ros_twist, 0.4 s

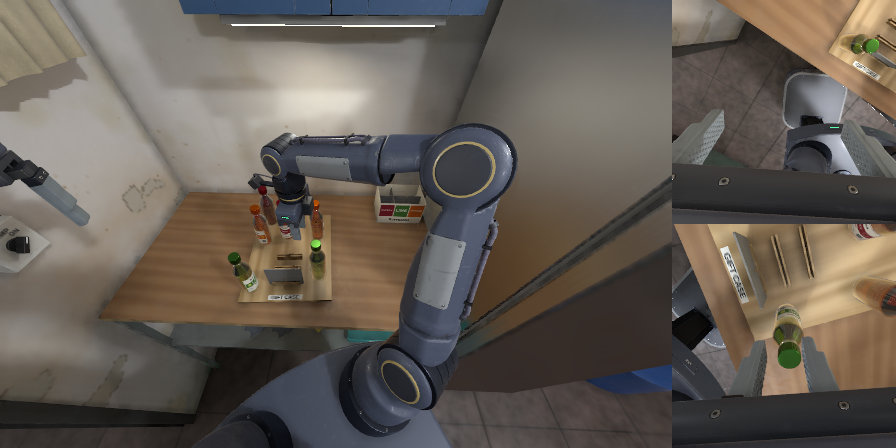R 439 -108 247, 0 -1 -100, 82 -57 0, 32. L 404 269 474, 0 0 -100, 0 -100 0, 110. Base. Head -25 48. Camera 44 -33 706, 60 -28 -74, -42 -91 0

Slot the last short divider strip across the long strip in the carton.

right_twist: {linear: {x: -0.033, y: 0.117, z: -0.055}, angular: {x: 0.01, y: 0.01, z: 0.42}}
right_gripper: {position: 0.032}
left_twist: {linear: {x: 0.000, y: 0.001, z: 0.000}, angular: {x: 0.00, y: 0.00, z: 0.00}}
left_gripper: {position: 0.110}
cmd_vel: {linear: {x: 0.000, y: 0.000}, angular: {z: 0.000}}
head: {pan: 0.00, tilt: 0.00}
